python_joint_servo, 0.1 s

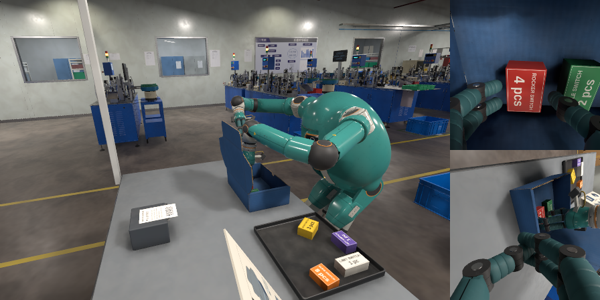R joints 88 73 -45 115 112 -58 -27, 484 -60 967, 7 74 -67, 6 67 74, 0, tips 0 2 141, 12 0 144, -12 0 144. L joints 91 61 -55 106 77 -95 -20, 535 180 841, 14 2 -99, -12 99 0, 54, tips 0 36 146, 12 -35 147, -12 -35 146. Torso joints 381. Base. Camera 752 1057 1304, -15 -93 -33, -99 17 -3
right.servo_j([1.529, 1.268, -0.787, 2.001, 1.951, -1.006, -0.471])
right.gripper.move(0.000)
right.move_thumb(0.000, 0.002, 0.141)
right.move_index(0.012, 0.000, 0.144)
right.move_middle(-0.012, 0.000, 0.144)
left.servo_j([1.590, 1.065, -0.951, 1.850, 1.339, -1.659, -0.352])
left.gripper.move(0.054)
left.move_thumb(0.000, 0.036, 0.146)
left.move_index(0.012, -0.035, 0.147)
left.move_middle(-0.012, -0.035, 0.146)
torso.move(0.381)
base.move(0.000, 0.000, 0.000)

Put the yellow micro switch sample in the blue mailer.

right.move_thumb(0.000, 0.016, 0.132)
right.move_index(0.012, -0.013, 0.137)
right.move_middle(-0.012, -0.014, 0.136)
left.servo_j([1.644, 1.081, -0.916, 1.852, 1.399, -1.720, -0.352])
left.gripper.move(0.055)
